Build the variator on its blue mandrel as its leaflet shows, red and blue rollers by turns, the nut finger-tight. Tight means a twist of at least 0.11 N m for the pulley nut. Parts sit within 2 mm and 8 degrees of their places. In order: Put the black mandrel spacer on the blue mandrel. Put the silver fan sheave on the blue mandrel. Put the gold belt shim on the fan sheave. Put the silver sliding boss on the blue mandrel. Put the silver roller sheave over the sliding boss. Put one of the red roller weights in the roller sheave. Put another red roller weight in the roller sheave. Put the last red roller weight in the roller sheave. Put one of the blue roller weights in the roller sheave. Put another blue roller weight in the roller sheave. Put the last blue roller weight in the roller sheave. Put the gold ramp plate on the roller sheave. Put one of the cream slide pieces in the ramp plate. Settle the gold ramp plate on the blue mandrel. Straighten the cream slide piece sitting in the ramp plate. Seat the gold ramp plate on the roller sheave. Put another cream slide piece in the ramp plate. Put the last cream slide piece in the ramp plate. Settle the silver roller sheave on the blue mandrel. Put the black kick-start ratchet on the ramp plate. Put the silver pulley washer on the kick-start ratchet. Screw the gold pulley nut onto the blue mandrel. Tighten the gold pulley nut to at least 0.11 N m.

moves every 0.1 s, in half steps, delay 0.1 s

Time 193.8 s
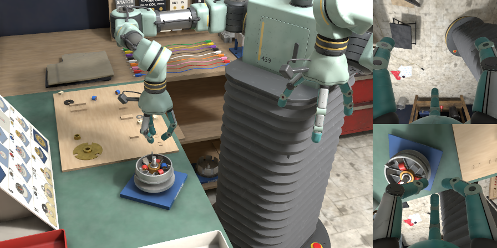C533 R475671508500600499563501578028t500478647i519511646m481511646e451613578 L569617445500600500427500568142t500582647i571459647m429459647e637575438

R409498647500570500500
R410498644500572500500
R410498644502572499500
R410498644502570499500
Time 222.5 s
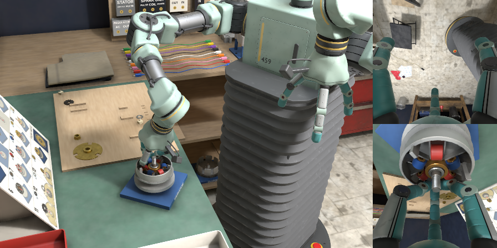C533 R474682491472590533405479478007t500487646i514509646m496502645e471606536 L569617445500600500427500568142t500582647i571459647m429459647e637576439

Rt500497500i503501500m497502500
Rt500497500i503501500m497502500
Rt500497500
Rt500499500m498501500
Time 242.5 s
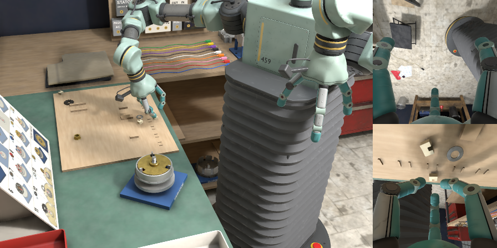C533 R473693575534593515506482598021t500476645i514508644m486508644e460624635 L569617446500600500427500568142t500582647i571459647m429459647e637576439

Rt500513496i489493494m512493494
Rt500500501i505503502m495503502
R503496497t500496503
hold
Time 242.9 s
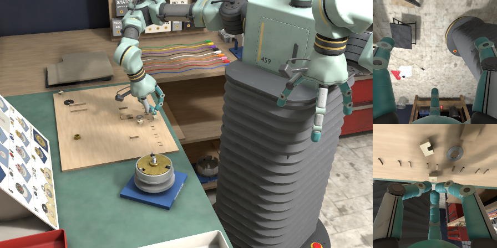C533 R473693575534593515506482598019t500480645i514508645m486508645e460624635 L569617446500600500427500568142t500582647i571459647m429459647e637576439

hold
hold
R506502500500502500500
R509508502
R514518505
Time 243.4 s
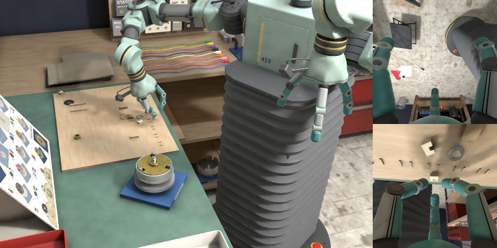C533 R473693575534593515506482598028t500478647i519511646m481511646e460624635 L569617446500600500427500568142t500582647i571459647m429459647e637576439

R514526505
R512526505
R507520502
hold
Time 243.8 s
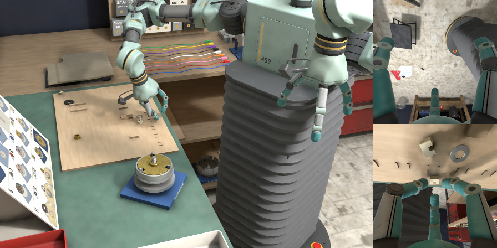C533 R475698575534593515507482598028t500478647i519511646m481511646e460626635 L569617446500600500427500568142t500582647i571459647m429459647e637576439

hold
hold
Rt500504500i496498500m504498500
hold
Rt500504500i496498500m504498500
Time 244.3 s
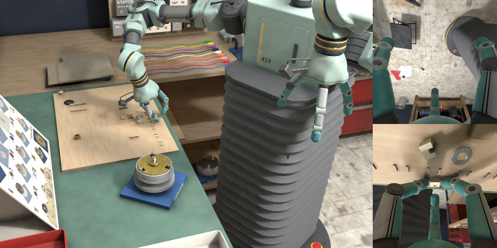C533 R475699575534593515507482598025t500480646i518510646m482511647e460626635 L569617446500600500427500568142t500582647i571459647m429459647e637576439

Rt500504500i496498500m504497500
R502498501t500501500i498498499m502498499
Rt500503498i495496497m504497497
hold
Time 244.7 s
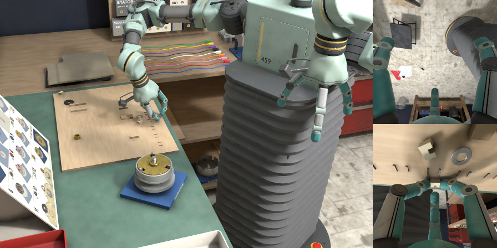C533 R475699575534593515507482598018t500483646i515509647m486508646e460626635 L569617446500600500427500568142t500582647i571459647m429459647e637576439

Rt500504499i496496498m503498499
Ri497497499m501499500
Ri498497499
Ri497496499
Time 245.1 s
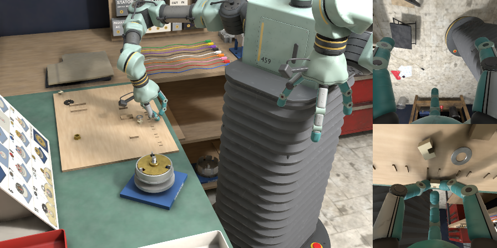C533 R475699576534593515507482598014t500484646i514510646m489506644e460626635 L569617446500600500427500568142t500582647i571459647m429459647e637576439

hold
hold
R502492501
R502486501
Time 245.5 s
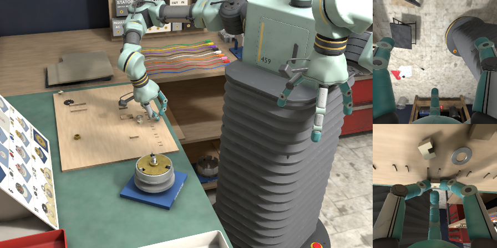C533 R475699576534593515507482598014t500484646i514510647m489506644e460626635 L569617446500600500427500568142t500582647i571459647m429459647e637576439

R502474499
R502464499
R502466501
R502472501
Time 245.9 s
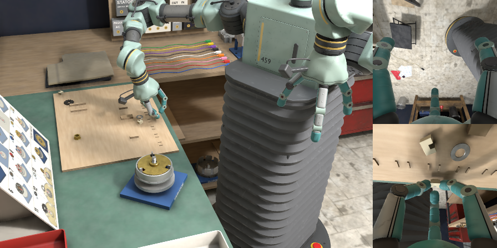C533 R475695575534593515507482598014t500484646i514510647m489506644e460624635 L569617446500600500427500568142t500582647i571459647m429459647e637576439

R502484501502502499500
hold
hold
hold
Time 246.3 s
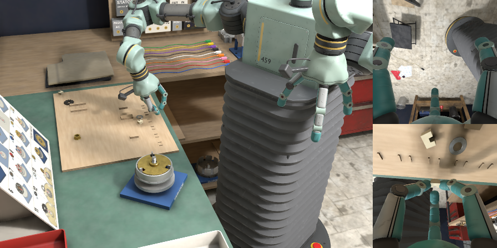C533 R475692575534593515507481598014t500484646i514510647m489506644e460624635 L569617446500600500427500568142t500582647i571459647m429459647e637576439

R501490498
R503480489500502500500
R507458463498508501500
R511438431498516501500i498495498
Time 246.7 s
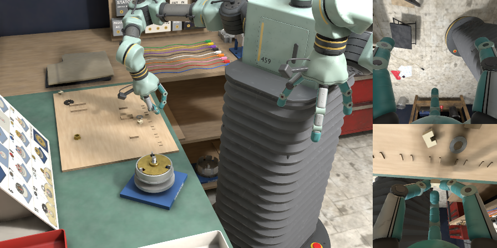C533 R476690573535593515509481598014t500484646i514510647m489506644e459624634 L569617446500600500427500568142t500582647i571459647m429459647e637576439

R517422392498524501500
R521414362498532501500
R524416342498536499500
R526426336497538497500
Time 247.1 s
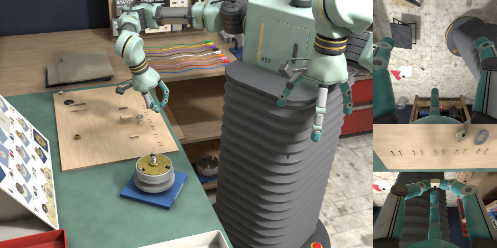C533 R478677552536593508525482595015t500484647i515509647m489506644e454625618 L569617446500600500427500568142t500582647i571459647m429459647e637576439

R526448334497538497500
R526468336498538494500
R526484336498538494500
R526492334498538494500
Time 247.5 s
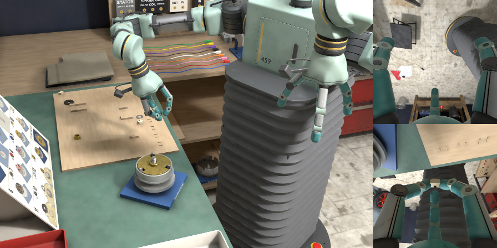C533 R482670524540592499545482588015t500484647i515509647m489506644e451628593 L569617446500600500427500568142t500582647i571459647m429459647e637576439

R526496334498538494500
R525498336498538492500
R523498347498536492500t500504498i496495498m501500500
R521500362496532493500m502500500
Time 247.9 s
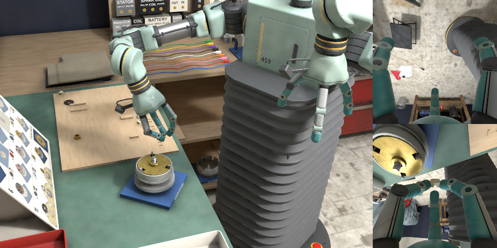C533 R486670496543590490562479576015t500484646i515509647m489506644e455631570 L569617445500600500427500568142t500582647i571459647m429459647e637576439

R516504396497526495500t500505498i495494497m502499499
R511512433497516497500
R504520468
R501524489498504501500t500503499i497496498m499501501
